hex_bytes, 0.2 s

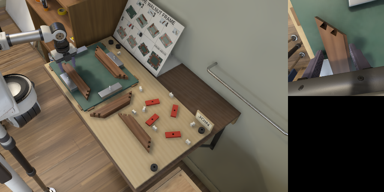R -348 967 946, 1 100 0, 79 -1 61, 56. Base. Camera 1028, 4 78 62, 100 -5 0

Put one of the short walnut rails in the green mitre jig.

6DA8296BB8008008007C8800800800
